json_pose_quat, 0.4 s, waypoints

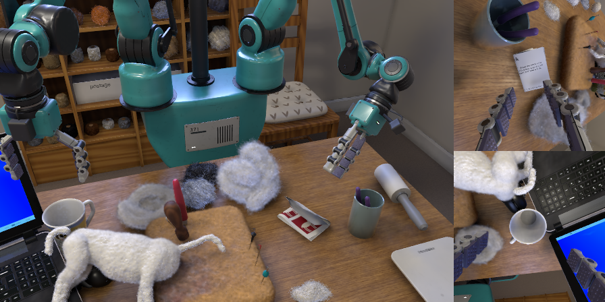R 462 -421 206, 0 0 -100, -34 -94 0, 116. L 498 194 115, 25 -62 -74, 28 -69 67, 46. Camera 1139 -282 704, -77 25 -58, 30 95 0
{"right": {"position": [0.462, -0.421, 0.206], "rotation": [0.000, 0.985, -0.174, 0.000], "gripper": 0.116}, "left": {"position": [0.498, 0.194, 0.115], "rotation": [0.351, 0.917, 0.177, 0.067], "gripper": 0.046}}

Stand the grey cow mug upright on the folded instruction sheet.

{"right": {"position": [0.461, -0.423, 0.109]}, "left": {"position": [0.527, 0.264, 0.217], "rotation": [0.262, 0.947, 0.183, 0.048]}}
